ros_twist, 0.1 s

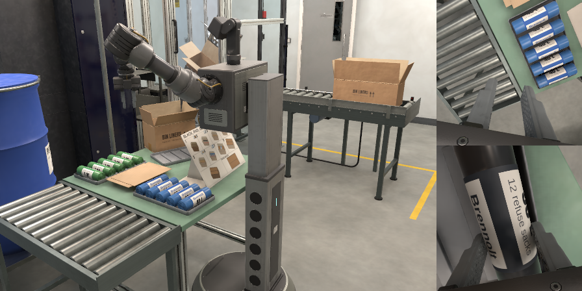R 453 -354 37, 10 -5 -99, -46 -89 0, 54. L 361 366 462, 0 0 -100, -70 -71 0, 30. Base. Camera -799 1568 826, 49 -81 -32, -86 -51 -2

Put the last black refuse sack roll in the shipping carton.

right_twist: {linear: {x: 0.003, y: -0.002, z: 0.045}, angular: {x: 0.00, y: 0.00, z: 0.00}}
right_gripper: {position: 0.044}
left_twist: {linear: {x: 0.000, y: 0.000, z: 0.000}, angular: {x: 0.00, y: 0.00, z: 0.00}}
left_gripper: {position: 0.030}
cmd_vel: {linear: {x: 0.000, y: 0.000}, angular: {z: 0.00}}
